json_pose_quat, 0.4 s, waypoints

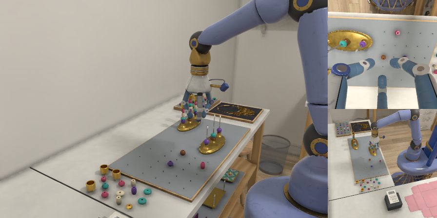R 455 -88 1001, 0 0 -100, 47 88 0, 33, tips 0 -25 146, 22 12 147, -21 12 147. Base. Camera 92 715 1330, 50 -80 -33, -85 -53 0
{"arm": {"position": [0.455, -0.088, 1.001], "rotation": [0.000, 0.244, 0.970, 0.001], "gripper": 0.033, "thumb": [0.000, -0.025, 0.146], "index": [0.022, 0.012, 0.147], "middle": [-0.021, 0.012, 0.147]}, "base": [0.000, 0.000, 0.000]}

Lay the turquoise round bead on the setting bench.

{"arm": {"position": [0.444, -0.213, 0.994], "rotation": [0.000, 0.261, 0.965, -0.002]}}
